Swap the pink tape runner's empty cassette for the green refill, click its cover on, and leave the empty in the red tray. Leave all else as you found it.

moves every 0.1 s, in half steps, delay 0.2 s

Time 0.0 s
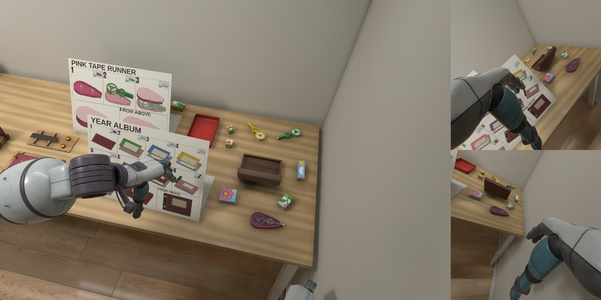C552 R541712287500600500555500583119t521487652i530630654m506630655e515707162 L452696360500600500445500417119t521513652i530370654m506370654e329682333

hold
Li499500500m500502500
Li497500500m500524498
Li494500500m500554482
Li493500499m502566454
Lm503548449
Lm502520464
Lm501505485
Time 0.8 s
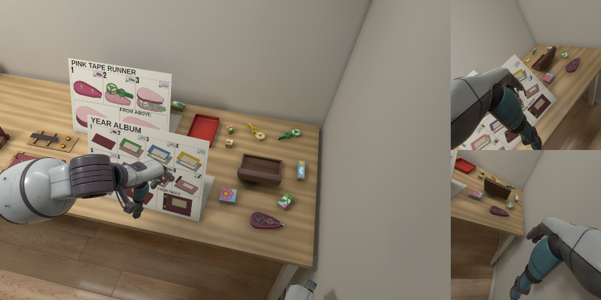C552 R541712287500600500555500583119t521487652i530630654m506630655e515707162 L452696360500600500445500417089t521514652i523373654m507435622e329682333

Lm500502492
Lm500501494
Ri499500500m500498500 Lm500500496
Ri497500500m500476498
Ri494500500m501446482
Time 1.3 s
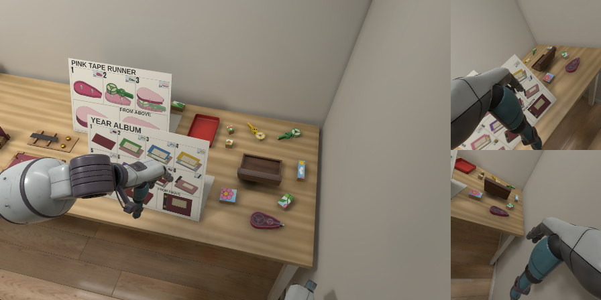C552 R541712287500600500555500583119t521487652i530630654m506630655e515707162 L452696360500600500445500417083t521514652i522375654m508446594e329682333

Ri493500499m502434454
Rm502452449
Rm502479464
Rm501495485
Rm500498492
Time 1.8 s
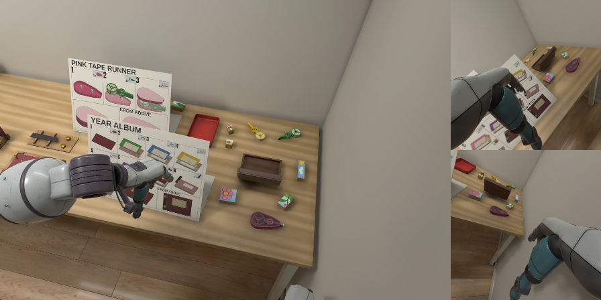C552 R541712287500600500555500583085t521486652i522626654m508557606e515707162 L452696360500600500445500417083t521514652i522375654m508446593e329682333

Ri499499500m500500494
R496508522t500503501i499496500
R488520557502498502500t500507501i500493500
R483532588502494502500t500510501i500493499
R484538607502492502500t500511501i500493499
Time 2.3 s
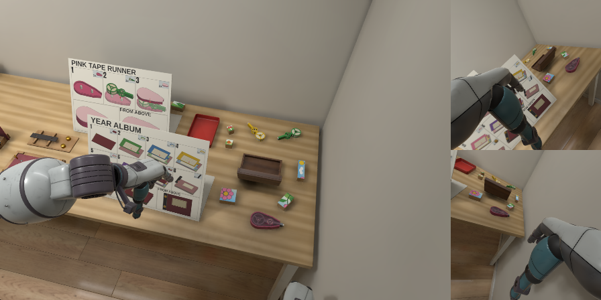C552 R540714290500600500555500584079t521488652i521619656m508554593e515708164 L452696360500600500445500417083t521514652i522375654m508446593e329682333

R486540615503490505500t500510500i500493499
R488540616505490507500t500510500i500492500
R492538618507488507500t500511500i500496500
R492536620507486507500t500510500i500495500
R494534621507484507500t500502500i500496500
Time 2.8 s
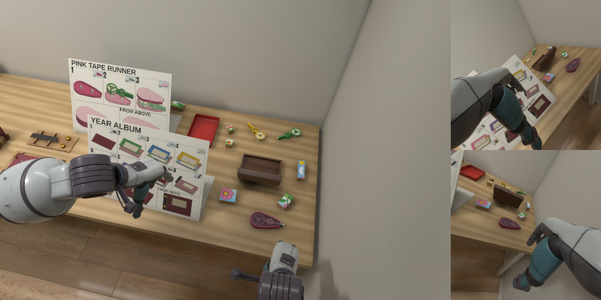C552 R536724319494600502548501588056t522505653i521607655m508554593e514711187 L452696360500600500445500417083t521514652i522375654m508446593e329682333

R496534621507484509500t500513499i501483499m500500497
R497532615507480509500t499500500i500499500m500500499
R498528609508476512500t500503500i500498500
R506530594506478511500t500497500i499507500m500500502
R517534576505484509500m500500501
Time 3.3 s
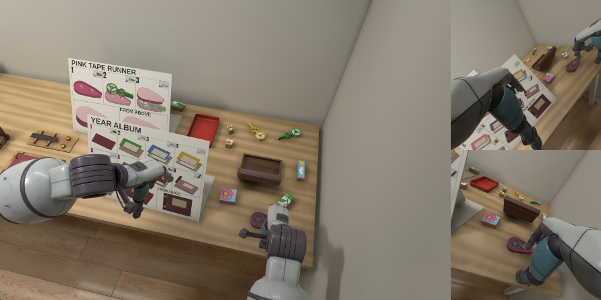C552 R535733351485599503532502595041t521515653i522598655m508554592e513708214 L452696360500600500445500417083t521514652i522375654m508446593e329682333

R518528548505490505500
R509512520i500501500
hold
hold
hold
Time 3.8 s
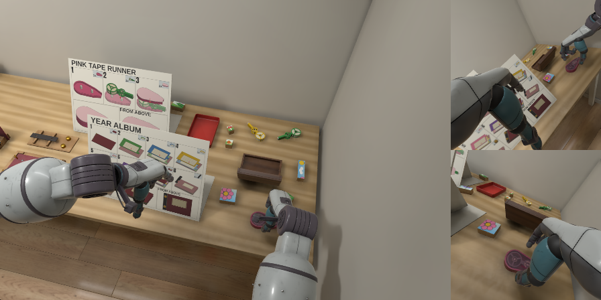C552 R537739366479598504521501598044t521514653i521603654m508554593e515702229 L452696361500600500445500417083t521514652i522375654m508446593e329682333

hold
hold
R502502500
hold
hold
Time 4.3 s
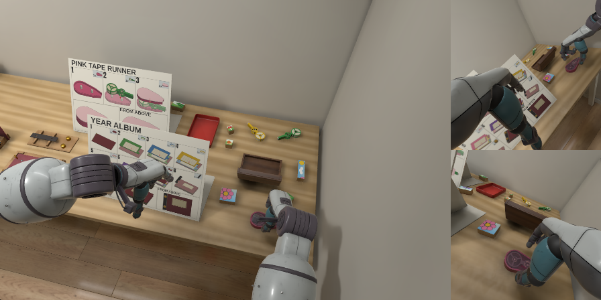C552 R537739366479598505522500598045t521514653i521603654m508554593e515702229 L452696360500600500445500417083t521514652i522375654m508446593e329682333

hold
R496512501
R492524501
R494530499
R498528500
R498526500
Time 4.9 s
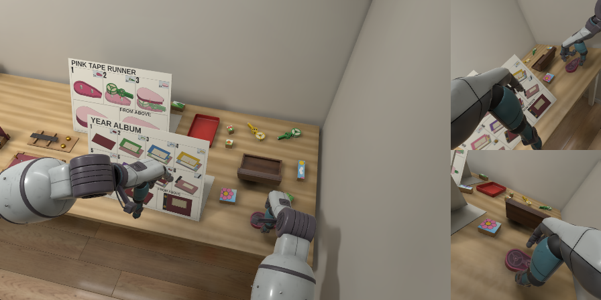C552 R537742366479598505522500598045t521514653i521603654m508554593e514703229 L452696360500600500445500417083t521514652i522375654m508446593e329682333

R498522500
R500512500
hold
hold
hold
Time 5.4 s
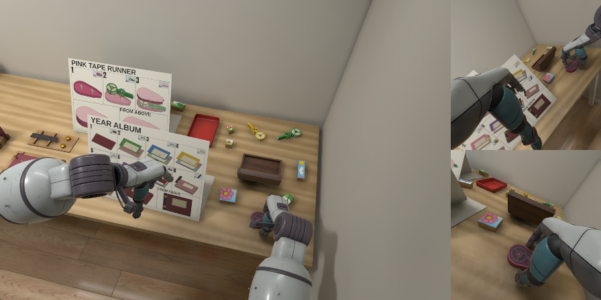C552 R536747366479598505522500598045t521514653i521603654m508554593e512704229 L452696360500600500445500417083t521514652i522375654m508446593e329682333

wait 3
Rt500504500i500496500
Rt500507500i500493500
Rt500511500i501490500
R500500500t500512500i501489500
Rt500510500i501489500
Rt500509500i500496500
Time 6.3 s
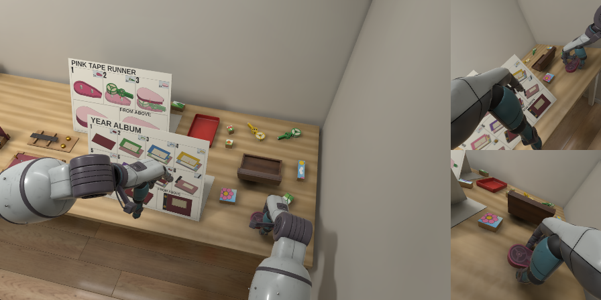C552 R536747365479598504522500598033t522521653i522594654m508554593e512704229 L452696360500600500445500417083t521514652i522375654m508446593e329682333

Rt500502499i500497499m500500499
Rt501507498i501492498m500500496
R500502500t501511497i502486497
Rm500500496
Rt501513498i502486498m500500496
Rm500500496
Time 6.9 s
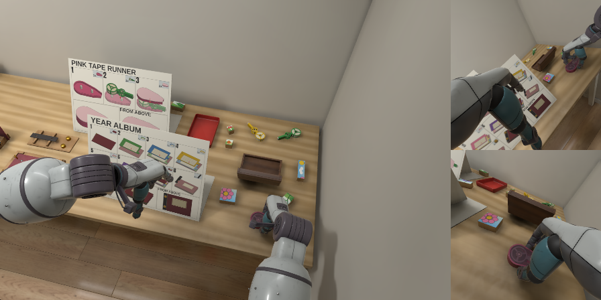C552 R536748365479598505522500598027t522525653i522590654m508554590e512704228 L452696360500600500445500417083t521514652i522375654m508446593e329682333

Rm500500496
Rm500500496
R500498500
R500494500m500500496
R500486502
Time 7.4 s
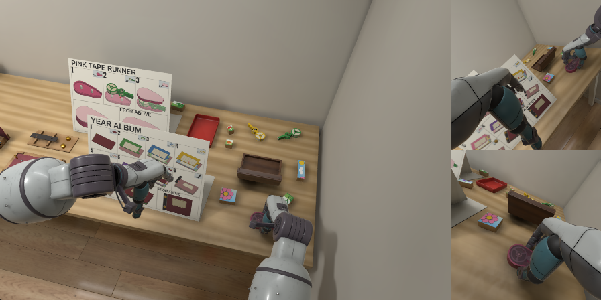C552 R536748365479598505522500598027t522525653i522589654m508555583e512704228 L452696360500600500445500417083t521514652i522375654m508446593e329682333

R500478502
R500474502m500501498
R500470500
R500466500
R502464500
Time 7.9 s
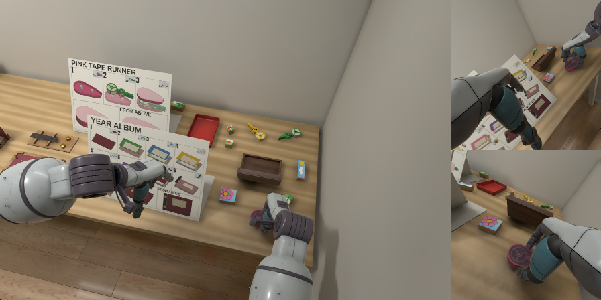C552 R536743366480598505522500598027t522524653i522589654m508555579e513703229 L452696360500600500445500417083t521514652i522375654m508446593e329682333

R502472500
hold
hold
hold
hold
